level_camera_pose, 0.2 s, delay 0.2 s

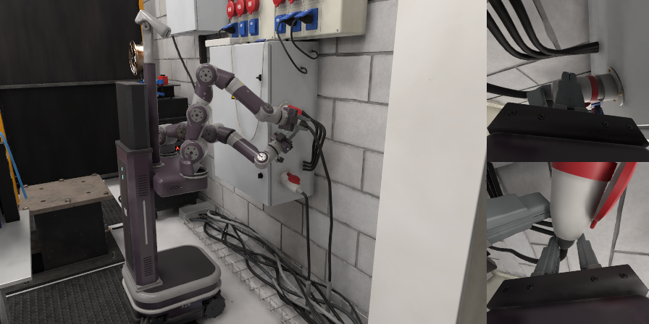R 269 284 1549, 84 32 43, 25 -94 21, 32. L 234 315 1599, 73 -52 45, -67 -39 63, 0. Camera 1271, -1 28 96, 100 2 0
R567571637584532543525406521032 L559579650573448545433461563000

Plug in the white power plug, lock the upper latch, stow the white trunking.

R565567638586528543521405522021 L558575650572447545433462563005
